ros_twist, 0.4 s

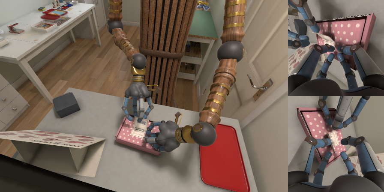R 571 -42 141, 68 14 -72, 39 -90 19, 52, tips 0 -35 179, 35 0 179, 0 36 179, -36 0 179. L 642 39 99, -17 -65 -74, -65 64 -41, 20, tips 0 20 178, 20 0 179, 0 -20 179, -19 0 179. Base. Camera 948 48 751, -65 -11 -75, -20 98 3

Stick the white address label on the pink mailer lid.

right_twist: {linear: {x: 0.013, y: -0.002, z: -0.019}, angular: {x: 0.63, y: 0.00, z: 0.43}}
right_gripper: {position: 0.052}
right_thumb: {thumb_x: 0.000, thumb_y: 0.000, thumb_z: 0.000}
right_index: {index_x: 0.000, index_y: 0.000, index_z: 0.000}
right_middle: {middle_x: 0.000, middle_y: 0.000, middle_z: 0.000}
right_ring: {ring_x: 0.000, ring_y: 0.000, ring_z: 0.000}
left_twist: {linear: {x: 0.000, y: -0.001, z: 0.000}, angular: {x: 0.00, y: 0.00, z: 0.00}}
left_gripper: {position: 0.020}
left_thumb: {thumb_x: 0.000, thumb_y: 0.000, thumb_z: 0.000}
left_index: {index_x: 0.000, index_y: 0.000, index_z: 0.000}
left_middle: {middle_x: 0.000, middle_y: 0.000, middle_z: 0.000}
left_ring: {ring_x: 0.000, ring_y: 0.000, ring_z: 0.000}
cmd_vel: {linear: {x: 0.000, y: 0.000}, angular: {z: 0.000}}
